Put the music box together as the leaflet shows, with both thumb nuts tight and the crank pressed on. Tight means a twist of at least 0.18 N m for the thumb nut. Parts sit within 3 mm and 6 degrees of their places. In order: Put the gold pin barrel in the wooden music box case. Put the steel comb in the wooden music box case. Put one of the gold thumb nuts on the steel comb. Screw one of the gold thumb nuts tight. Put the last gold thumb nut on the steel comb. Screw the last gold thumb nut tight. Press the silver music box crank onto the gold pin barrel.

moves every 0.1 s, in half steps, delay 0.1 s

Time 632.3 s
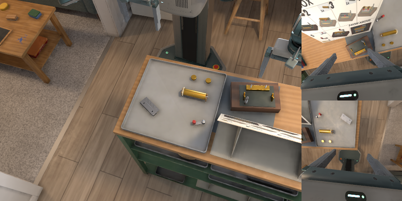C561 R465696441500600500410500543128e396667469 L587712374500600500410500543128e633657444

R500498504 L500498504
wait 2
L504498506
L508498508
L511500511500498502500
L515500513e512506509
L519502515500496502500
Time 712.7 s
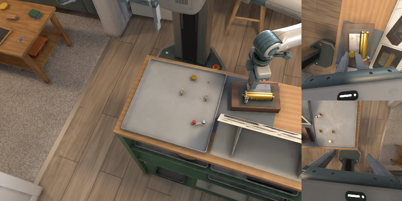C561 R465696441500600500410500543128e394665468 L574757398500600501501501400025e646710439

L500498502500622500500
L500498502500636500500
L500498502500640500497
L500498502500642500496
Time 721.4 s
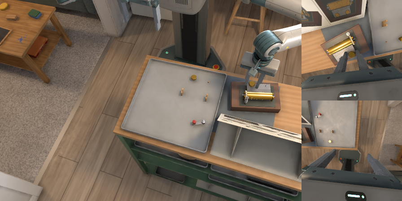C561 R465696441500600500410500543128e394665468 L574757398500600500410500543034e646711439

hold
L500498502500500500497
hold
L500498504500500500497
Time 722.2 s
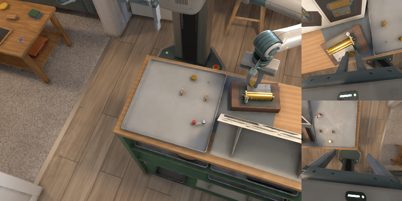C561 R465696441500600500410500544128e394665468 L574757398500600500410500543024e646711439

L500498502500510500500
L500498502500526498500
L500498502500550498500
L500498502500576500500
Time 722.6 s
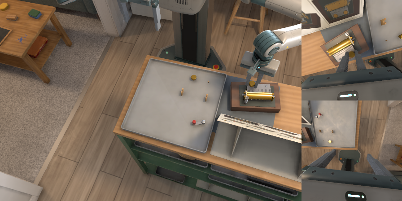C561 R465696441500600500410500543128e394665468 L574757398500600500413500550024e646711439

L500498502500594500500
L500498502500604500500
L500498502500600500500
L500498502500586500500
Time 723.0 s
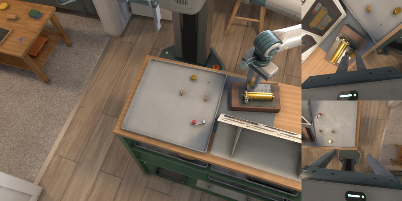C561 R465696441500600500410500543128e395665468 L574757398500600500448500585024e646711438

L500498502498562500500
hold
hold
hold
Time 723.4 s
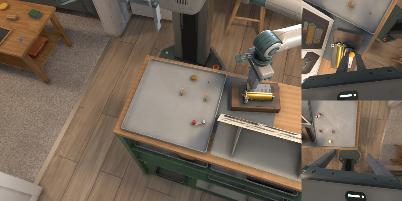C561 R465696441500600500410500543128e395665468 L574757398500600500478500597024e646711439

hold
L500498502500500500500
hold
L500498502500502500500
L500498502500512500500
L500496502500528500500
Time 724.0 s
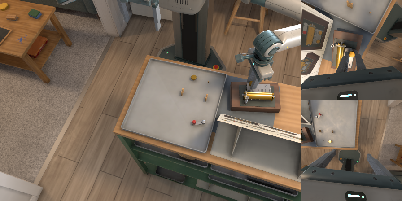C561 R465696441500600500410500543128e395665468 L574757398500600500480500598024e646711439

L500498502500548500500
L500498502500564500500
L500498502498576500500
L500498502498580500500
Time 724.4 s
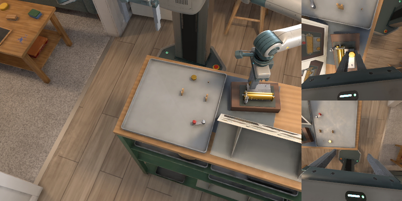C561 R465696441500600500410500543128e395665468 L574757398500600500506500600024e646711439

L500498502498582500500
L500498502500580500500
L500498502500570500500
L500498500500556500500
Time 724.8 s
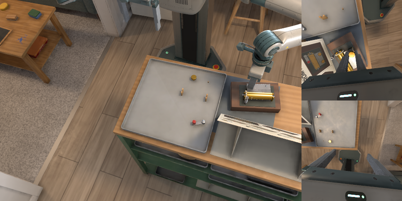C561 R465696441500600500410500543128e395665468 L574757398499600500549500587024e646711439

L500498500498536500500
hold
hold
hold
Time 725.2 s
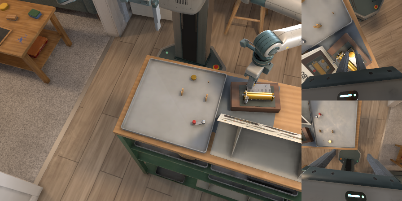C561 R465696441500600500410500543128e395665468 L574757398499600500565500576024e646712439

hold
L500498500500516500500
L500498500500534500500
L500498500500562500500
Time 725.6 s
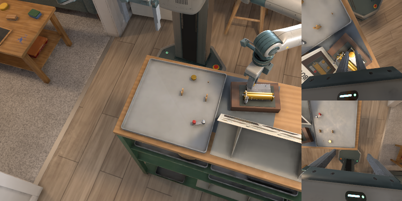C561 R465696441500600500410500543128e395665468 L574757398499600500569500573024e646712439

L500498500498582500500
L500498500498596500500
L500498500498604500500
L500496500498606500500
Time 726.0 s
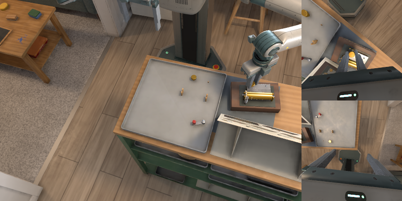C561 R465696441500600500410500543128e395665468 L574757398499600501593500537024e646712438

L500496500498604500500
L500496500498590500500
L500496500498572500500
L500496500498546500500
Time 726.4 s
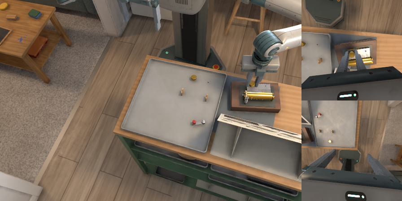C561 R465696441500600500410500543128e395665468 L574757398500600501599500488024e645712438

hold
hold
hold
hold
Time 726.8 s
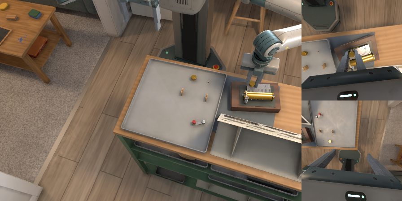C561 R465696441500600500410500543128e395665468 L574757398500600500595500468024e646712438

hold
L498496500500510500500
L498496502500524500500
L498496502500542500500
L498496502498556500500
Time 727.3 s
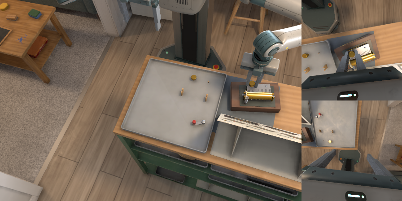C561 R466696441500600500410500543128e395665468 L574757398500600501592501461024e645713438

L500496502498566500500
L500496502498570500500
L500496502500562500500
L500496502500548500500
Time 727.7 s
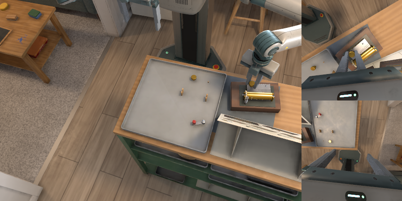C561 R465696441500600500410500543128e394665468 L574757398500600500573500432024e645713438

L498496502500530500500
hold
hold
hold
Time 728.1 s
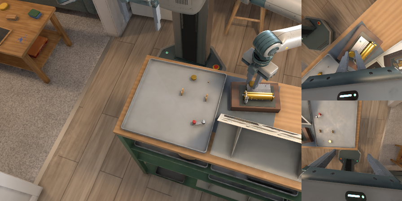C561 R466696441500600500410500543128e394665468 L574757398500600501560500420024e645713438

hold
L500496502500500500510
hold
hold
hold
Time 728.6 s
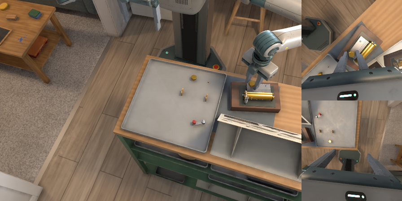C561 R465696441500600500410500543128e394665468 L574757398500600501560500420034e645713438

hold
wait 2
L498498502498482500500
L498498502498462500500
L498498502498432500500
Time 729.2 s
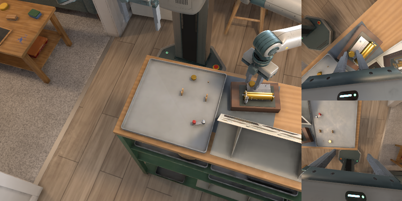C561 R465696441500600500410500543128e394665468 L574757398500600500563500423034e645713438

L500498502500410500500
L500498502500394500500
L500498502500386500500
L500498504500384500500
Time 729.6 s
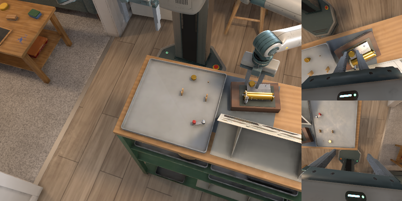C561 R465696441500600500410500543128e394665468 L574757398500600500592500461034e645713438

L498496504500382500500
L500496504500382500500
L500496502500386500500
L500498502498400500500
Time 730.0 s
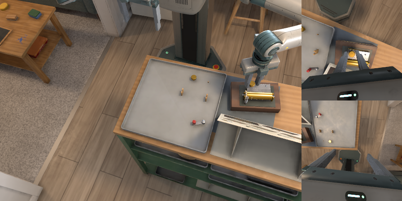C561 R465696441500600500410500543128e394665468 L574757398500600500597500525034e645712438

L498498502498420500500
L498498504500450500500
L498498504500474500500
hold
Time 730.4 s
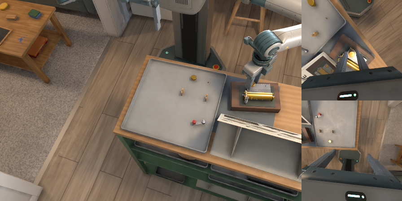C561 R465696441500600500410500543128e394665468 L574757398500600500580501560034e646712438

L500498502
hold
hold
L500498502500500500496
hold
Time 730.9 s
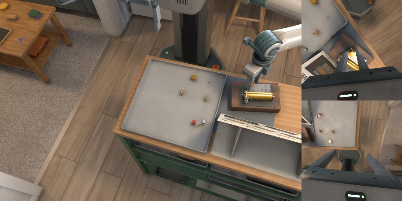C561 R465696441500600500410500543128e394665468 L574757398500600500577500564034e646712438

L500498504500500500496
L500498504500500500496
L500496504500500500496
L498496502500500500496
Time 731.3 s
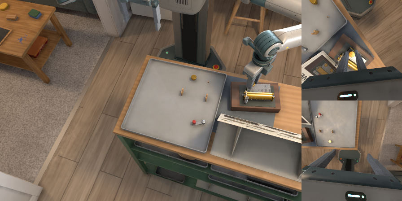C561 R465696441500600500410500543128e394665468 L574757398500600500577500564025e646712438

L498496502500500500496
hold
L498498502500500500496
hold
L500500502500502500500
L500500502500506500500
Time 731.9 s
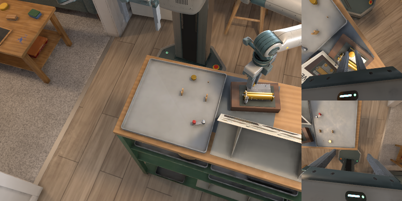C561 R466696441500600500410500543128e394665468 L574757398500600500577500564024e646712438

L500500502500512500500
L500500502500518500500
L498500502500522500500
L498500502498522500500
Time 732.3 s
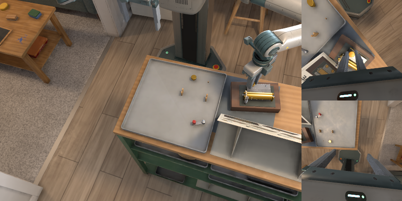C561 R465696441500600500410500543128e394665468 L574757398499600500581500559024e646712438

L498500502498522500500
L498500502500518500500
L500500502500514500500
hold
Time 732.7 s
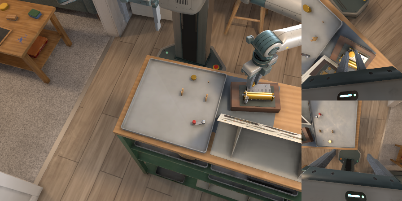C561 R465696441500600500410500543128e395665468 L574757398500600500587500550024e646712438

hold
hold
hold
L498500502500508500500
L498500502500518500500
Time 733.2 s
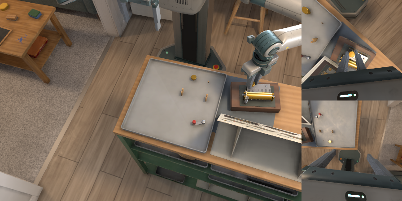C561 R465696441500600500410500543128e394665468 L574757398500600500588500547024e646712438

L498500502500532500500
L500500502500542500500
L500500502500542500500
L500500502500536500500
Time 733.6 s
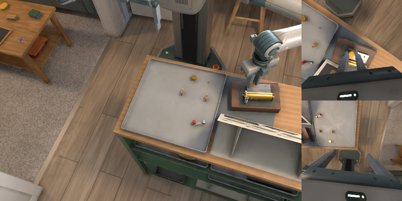C561 R465696441500600500410500543128e395665468 L574757398500600500595500532024e645712438

L500500502500524500500
hold
hold
hold
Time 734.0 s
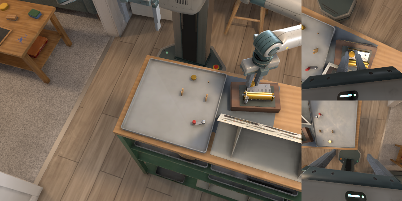C561 R465696441500600500410500543128e395665468 L574757398500600500598500520024e645712438

hold
L500500502498510500500
L500500502498522500500
L500500502500540500500
L500500502500552500500
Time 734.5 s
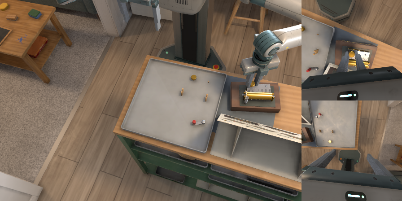C561 R465696441500600500410500543128e395665468 L574757398500600500599500515024e646712438

L500500502500552500500
L500500502500544500500
L500500502500528500500
hold
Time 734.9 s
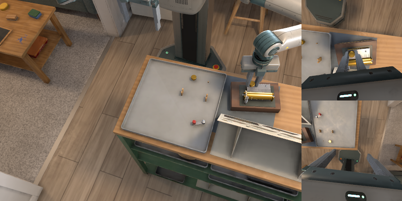C561 R465696441500600500410500543128e395665468 L574757398500600500599501489024e646712438

hold
hold
hold
L500500502500512500500
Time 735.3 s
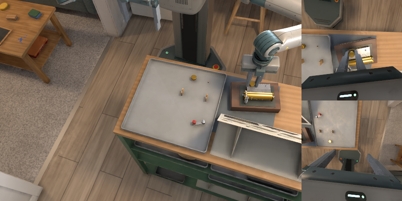C561 R465696441500600500410500543128e395665468 L574757398499600501598501483024e646712438

L500500502498524500500
L500500502498540500500
L500500502498552500500
L500500502500552500500
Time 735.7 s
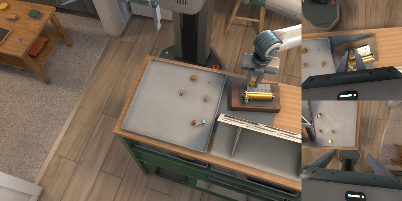C561 R465696441500600500410500543128e395665468 L574757398499600500595501470024e646712439

L500500502500544500500
L500500502500528498500
L500500502500516498500
hold
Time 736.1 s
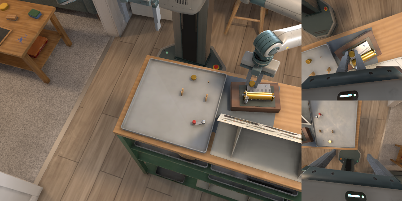C561 R465696441500600500410500543128e395665468 L574757398500600500586501450024e646712438

hold
hold
hold
L500500502500510500500
L500500502500522500500
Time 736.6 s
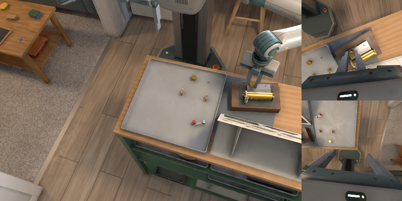C561 R465696441500600500410500543128e395665468 L574757398500600501585500448024e645713438

L500500502500540500500
L500500502498552500500
L500500502498552500500
L502500502498544500500
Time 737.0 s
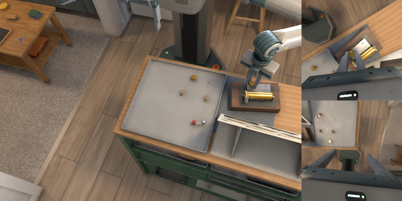C561 R465696441500600500410500543128e395665468 L574757398500600501573500431024e645713438

L502500502500530500500
hold
hold
hold
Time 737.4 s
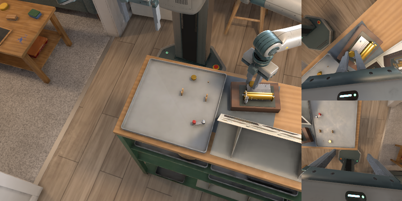C561 R465696441500600500410500543128e395665468 L574757398500600500561501421024e645712438

hold
L502500502500500500515
L502500502500500500510
hold
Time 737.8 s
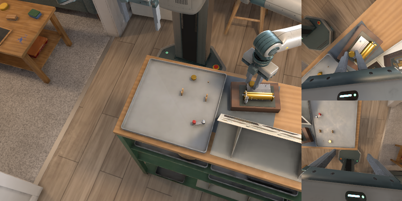C561 R465696441500600500410500544128e395665468 L574757398500600501561501420029e646712438

hold
L498496504
hold
hold
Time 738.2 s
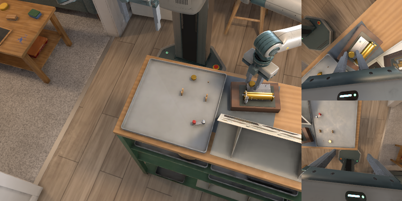C561 R466696441500600500410500543128e395665468 L575757398499600501561501420034e646712439

hold
L500498502500480500500
L498498502500456500500
L498498502500420500500
L498498502500394498500
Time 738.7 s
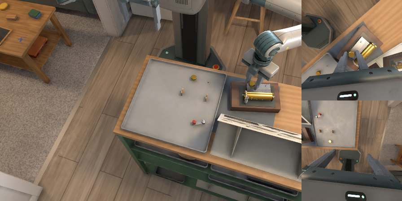C561 R465696441500600500410500543128e394665468 L574757398499600501567501426034e646712439

L500496502500376498500
L500496504500368498500
L500496504498366500500
L500498504498364500500
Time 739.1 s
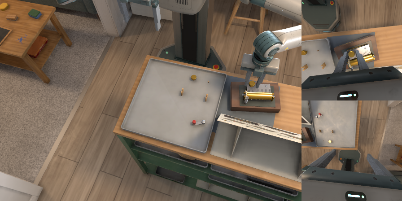C561 R465696441500600500410500543128e394665468 L574757398500600501595500470034e645713438

L500498502498364500500
L500498502500364500500
L498498502500364500500
L498498504500364500500
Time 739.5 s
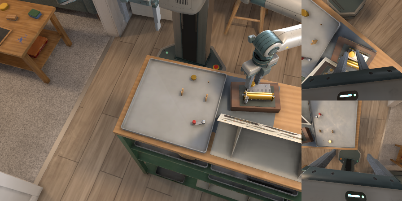C561 R465696441500600500410500543128e394665468 L575757398500600500586501551034e646712439

L498498504500364500500
L500498504500366500500
L500496504500366500500
L500496502500364500500
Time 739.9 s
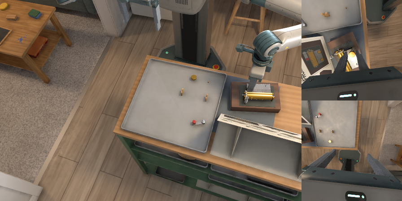C561 R465696441500600500410500543128e394665468 L574757398500600500528501596034e646712438

L500496502500364500500
L500498502500364500500
L500498502500364500500
L500498504500364500500
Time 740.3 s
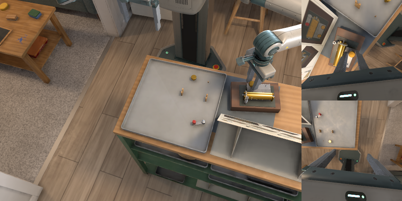C561 R465696441500600500410500543128e394665468 L575757398500600500456500590034e646712439

L498498504500364500500
L498498504500364500500
L498496502500364500500
L500496502500364500500
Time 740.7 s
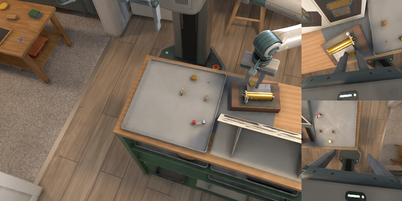C561 R465696441500600500410500543128e394665468 L574757398500600500407500536034e646712438

L500498502500364500500
L500498504500366500500
L500498502500366500500
L500498502500364500500
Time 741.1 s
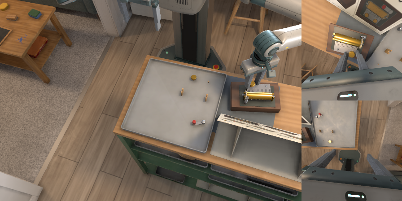C561 R465696441500600500410500543128e394665468 L574757398500600500404501471034e646712438

L500498502500364500500
L500498502500368500500
L500496504500386500500
L498496504498408500500
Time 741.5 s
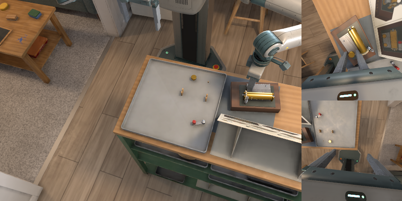C561 R465696441500600500410500543128e394665468 L574757398500600501457501410034e646712438

L498496504498442500500
hold
L500498502500488500500
hold
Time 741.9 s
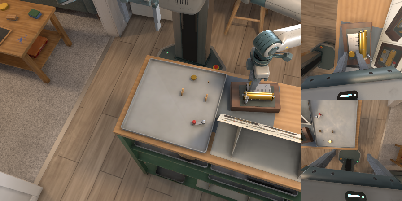C561 R465696441500600500410500543128e394665468 L574757398500600500496500400034e646711438

hold
hold
L498498502500500500495
hold
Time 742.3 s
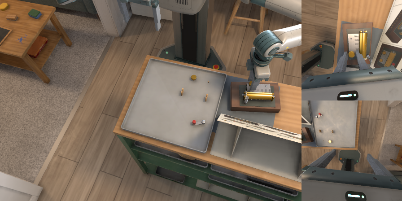C561 R465696441500600500410500543128e394665468 L574757398500600501498501400034e646711438

L498498502500500500495
hold
L500498502498500500495
hold
hold
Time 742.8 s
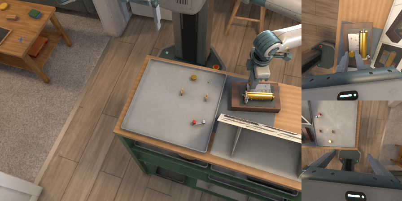C561 R465696441500600500410500543128e394665468 L574757398500600501498501400024e646712438

L500498502500500500505
L500498502500508500500
L500498502500518500500
L500498502500536500500
L500498502500554500500
